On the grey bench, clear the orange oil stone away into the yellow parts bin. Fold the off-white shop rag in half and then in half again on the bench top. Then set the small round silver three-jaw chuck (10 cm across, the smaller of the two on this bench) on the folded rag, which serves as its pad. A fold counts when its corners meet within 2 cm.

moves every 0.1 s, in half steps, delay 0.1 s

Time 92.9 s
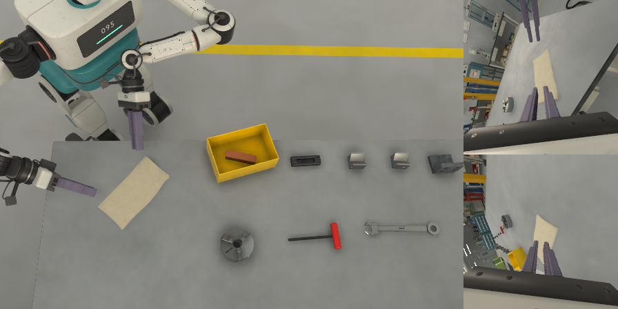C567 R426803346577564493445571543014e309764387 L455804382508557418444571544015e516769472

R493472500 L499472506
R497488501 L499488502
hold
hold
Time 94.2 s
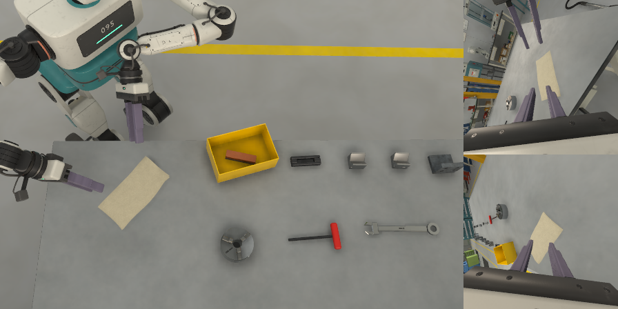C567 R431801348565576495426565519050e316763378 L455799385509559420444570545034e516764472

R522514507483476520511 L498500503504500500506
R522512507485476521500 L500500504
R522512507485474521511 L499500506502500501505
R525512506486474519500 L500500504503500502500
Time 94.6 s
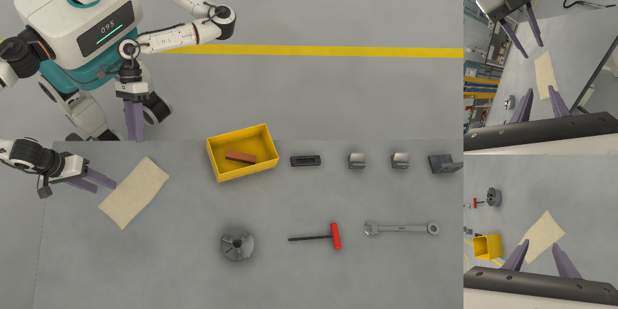C567 R436804349551586496414551493073e330762367 L455799386508561421444568547045e516763472

R523512505487474520511 L500500504503500499506
R522510507487472520500 L500502504503500499500
R522510507488470519511 L499502506504502500506
R522512507490472520500e560486476 L500500504
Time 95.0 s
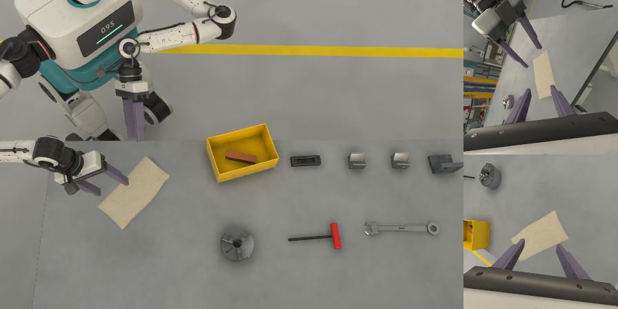C567 R441807351538592497412536470095e343761360 L454799387508563423444567549057e516763472

R522512507492472521505 L500500504503500499500
R522510507493470519500 L500502504
R522510507493470519500 L500500504504500500500
R522510507493470519500 L500500504
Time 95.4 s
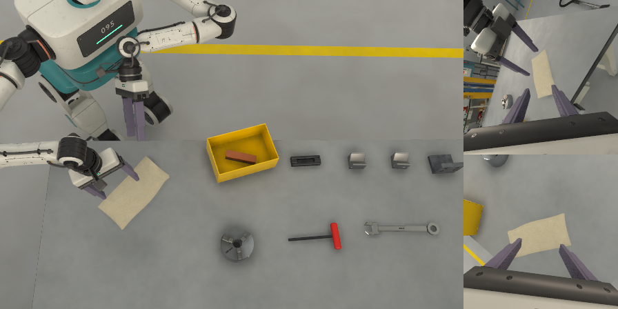C567 R446809352524597499417520449100e356759355 L454799388508565425444566551057e516762472

R522510507496470518500 L500500504502500501503
R522510507496470518500 L499502506502500501500
R522510507497470520500 L500500504504500500500
R523510505498470518500 L500500504
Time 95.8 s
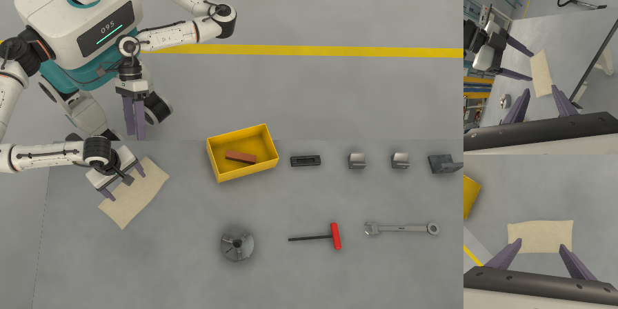C567 R450811353511599500427508432100e367758354 L454799389508566426444564552058e516762472

R518508504500474514500 L498500503503500499500
R512506503500482512500
R506502501499490506500 L501500503
L502500501
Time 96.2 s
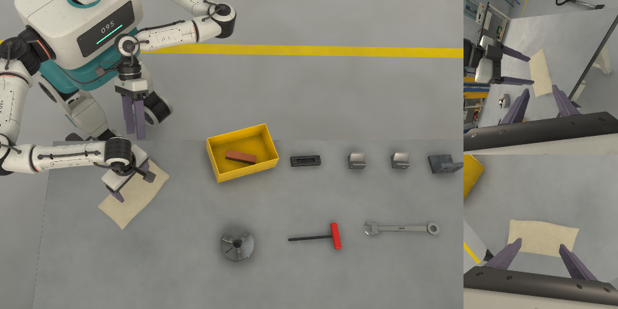C567 R454813354500600501440501420100e379757354 L454799389508568427444564553060e516761472

R500500500 L500500500
hold
hold
R500514500
R498530499
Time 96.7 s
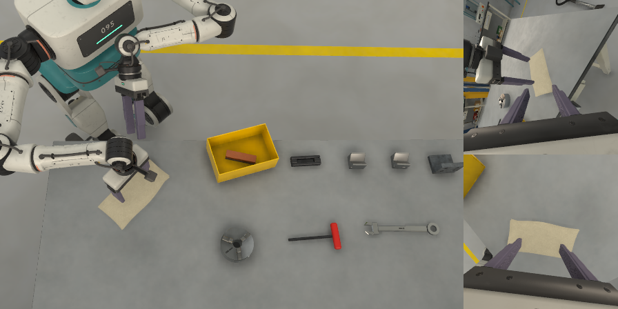C567 R454813354500600500440500420100e380757354 L454799390508568427444564553060e516761472

R498546496
R498554496
R498548499
R498532499499502502500
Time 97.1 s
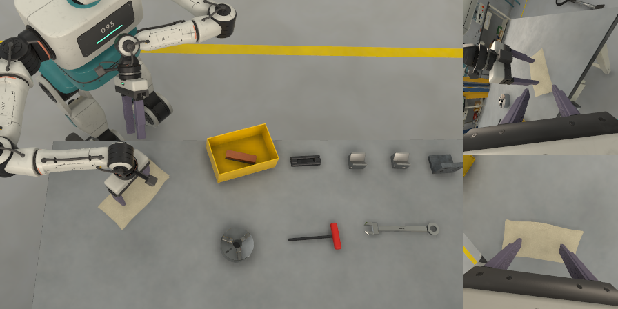C567 R454823354500600500440500420100e378762353 L454799390508568427444564553060e516761472

R500520500e500502500
R500516500500500500500e500500500
Re500502500
L501502498502500501500
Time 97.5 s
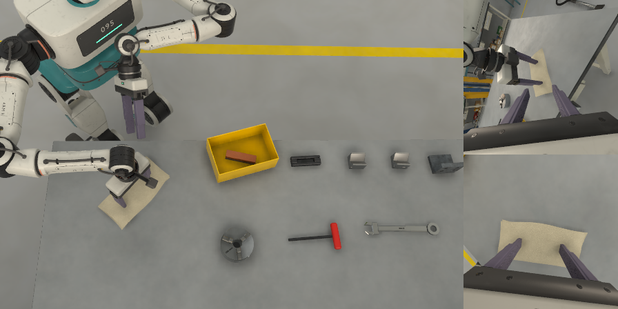C567 R454825354501600499439500420100e379762353 L454799390508567427444564553060e516761472

hold
hold
R499516502502500501490
R497516501502500501490
R498516499502500501490
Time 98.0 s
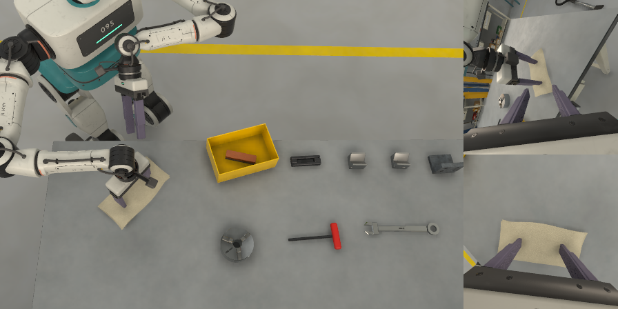C567 R454825354501600499439500420100e378762353 L454799390508568427444563553060e516761472

hold
R499516502502500501490
R499516502502500501490
R497516501502498501490
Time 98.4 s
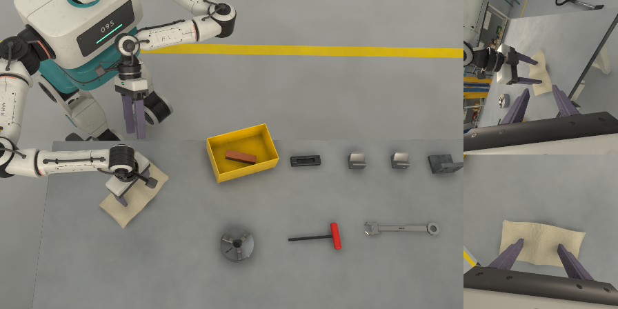C567 R454825354501600499439500421090e378762353 L454799390508568427444563553060e516761472

hold
R497516501502500501493
hold
R497518501502500504490
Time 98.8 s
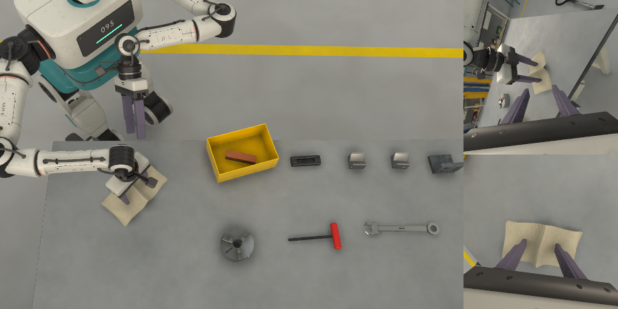C567 R454825354501600499440500420075e378762353 L454799390508568427444563553060e516761472

R497518501502500504490
R497518501502500501493
hold
hold
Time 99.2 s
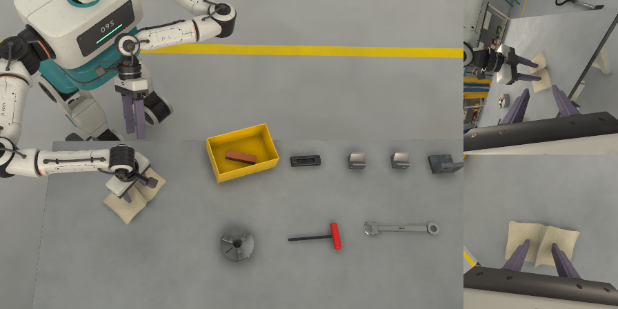C567 R454825354501600499440500420059e379762353 L454799390508568427444563553060e516761472

hold
R496510500
R494502501502500504500
R494494501
R497488501503500502500
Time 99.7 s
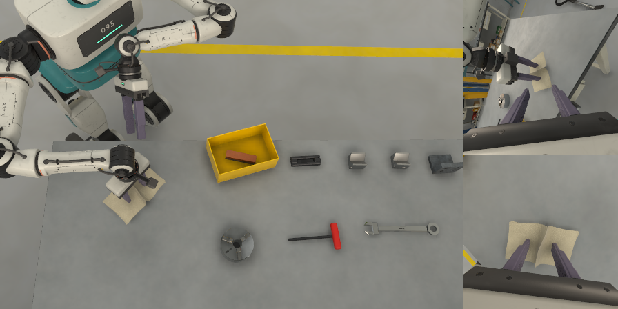C567 R453825354500600500440500420058e379762353 L454799390508568427444563553060e516761472

R498488499
R500494500
hold
R500500500500500500460
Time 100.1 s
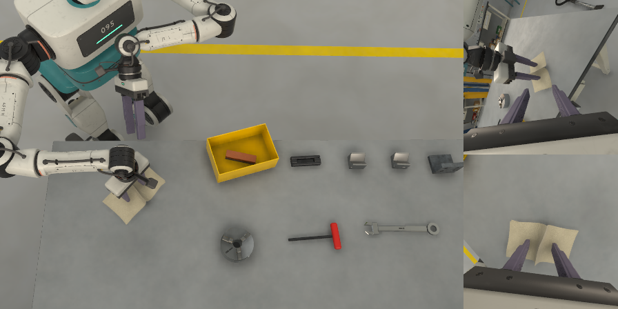C567 R453823354499600501440500420058e379761353 L454799390508568427444563553060e516761472

R500500500500500500460
R500500500500500500460
R500500500500500500460
R500502500500500500473
hold
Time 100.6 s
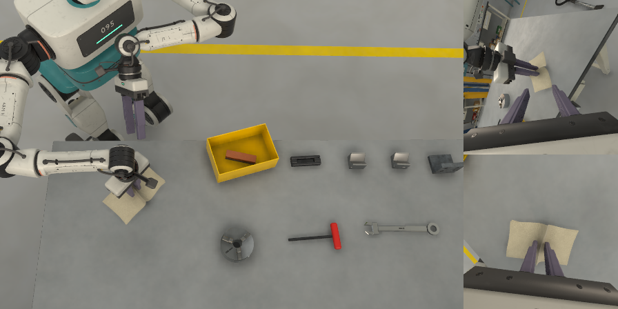C567 R453823354499600501440500420018e379761353 L454799390508568427444563553060e516761472

hold
R500500500
hold
hold
R502488501502500497500
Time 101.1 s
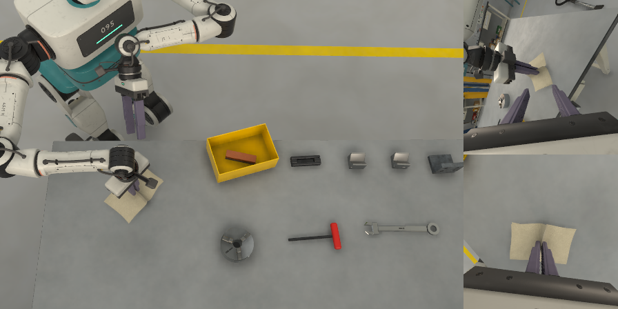C567 R453823354499600501440500420005e379761353 L454799390508568427444563553060e516761472

R503474502505500496500
R504456505510500492500
R506442506512500489500
R507434507515500488500
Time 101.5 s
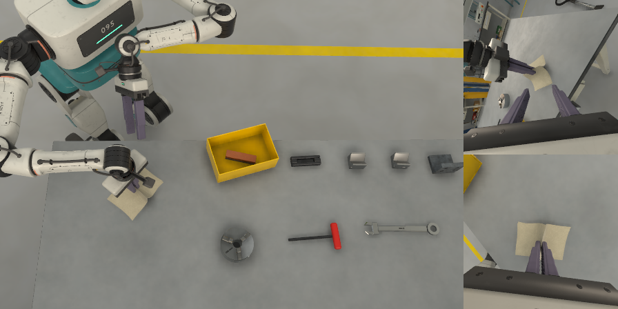C567 R454816354504600506440507420005e377760353 L454799390507568427444563553060e516761472

R511436512517500487500
R517448518524502489500e494488501
R518462523530504490500
R522472525532506490500
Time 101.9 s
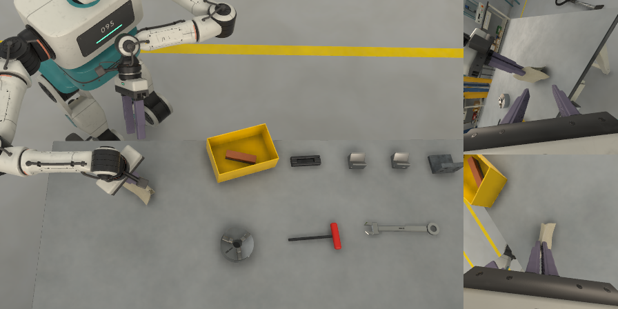C567 R457803358513597521441525424005e376757353 L454799390508568427444563553060e516761472

R521480523534508491500
R514494516534506491500
R506508506534506491500
R497520498532506490500
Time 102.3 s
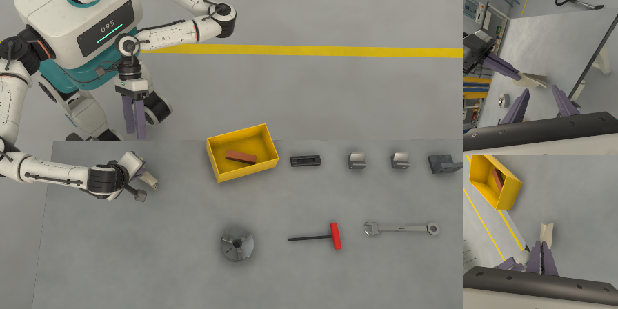C567 R460800362521587544440547436005e377759353 L454799390508568427444563553060e516761472

R492524490530506490500
R484526481525506490500
R479526473519506488500
R474524470515504488500
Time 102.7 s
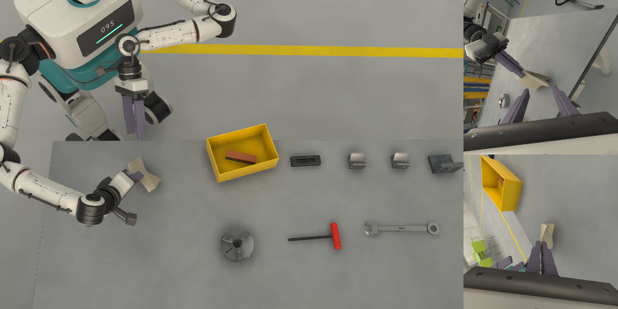C567 R458805359530574561442564450005e373767353 L454799390507568427444563553060e516761472

R472522466512504489500
R471520463511504490500
R468516464510502492500
R468516464509502494500
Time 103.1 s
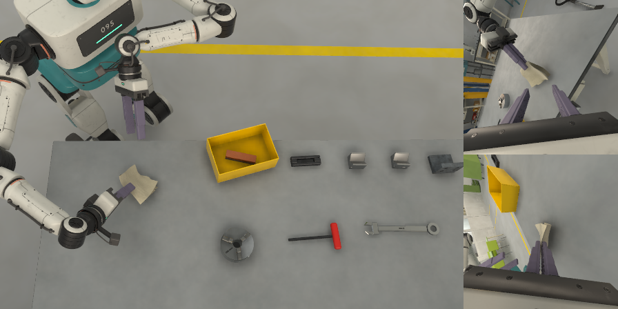C567 R451810351537565566446573458005e369771354 L454799390508568427444563553060e516761472

R468516464506502494500
R469520462499500490500
R470526465491500485500e476502501
R472534469486500484500
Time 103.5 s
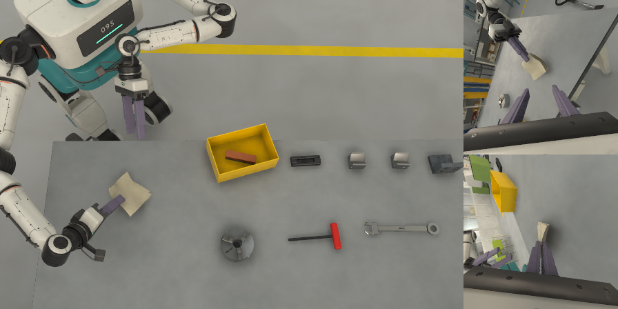C567 R445814343542561567451578460005e368774354 L454799390507568427444563553060e516761472

R476534471484500483500
R483528478488500485500
R488518485492500490500
hold
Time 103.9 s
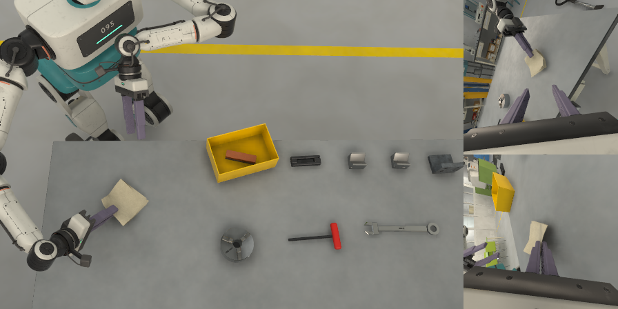C567 R440821337550562561461579452005e360775355 L454799390508568427444563553060e516761472

R499502497
hold
hold
hold
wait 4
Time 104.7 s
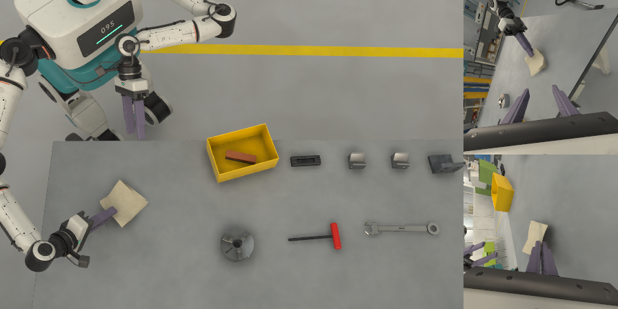C567 R440821336550562561461579452005e361775355 L454799390508568427444563553060e516761472

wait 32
R501498503500500500510
R502496504500500500514
R504494505
R504490505501502498528
R506488506
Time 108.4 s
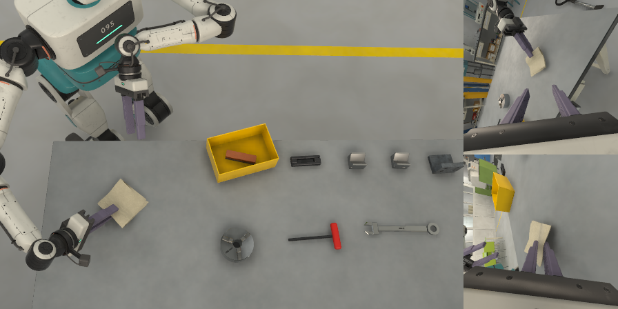C567 R440820337550562561461578452019e360775355 L454799390508568427444563553060e516761472

R505490508500500500505
R504492505
R502496504
hold
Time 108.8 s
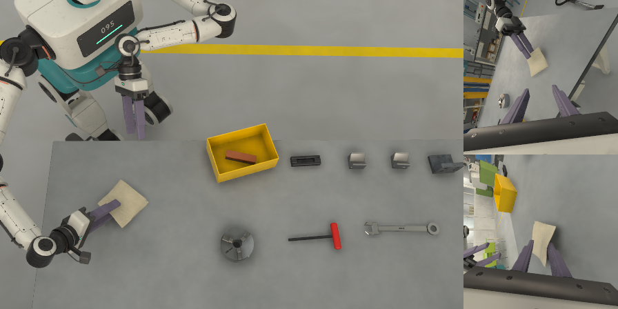C567 R441818338550562560461579452038e359775355 L454799390508568427444563553060e516761472

R500500500
R496500495
R490500489
R482500479
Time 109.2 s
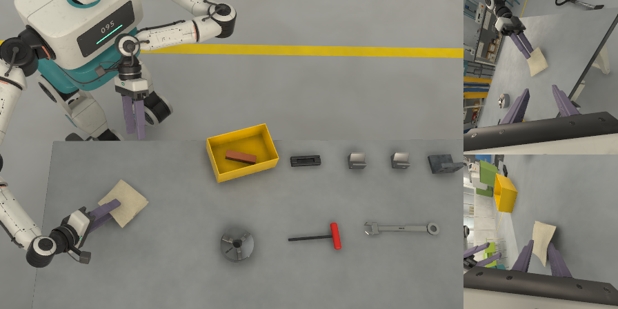C567 R441818338550562561461579453038e359775355 L454799390508568427444563553060e516761472

R477500472
R474496470
R476488471
R479458473
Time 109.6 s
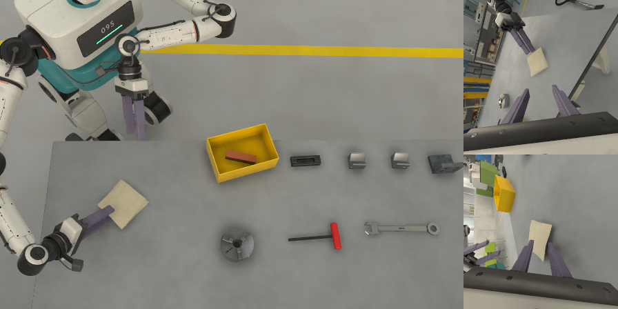C567 R436818333550561561461579453038e361774355 L454799390508568427444563553060e516761472

R482430477
R486432484
R492454490
R498478496
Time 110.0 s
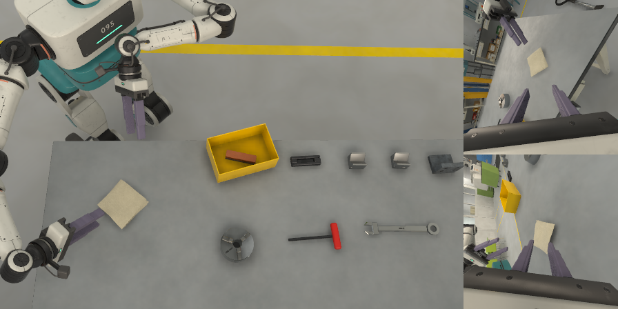C567 R432806328551562560461579452038e364770354 L454799390508568427444563553060e516761472

R500494500
hold
hold
R518502497496502500506
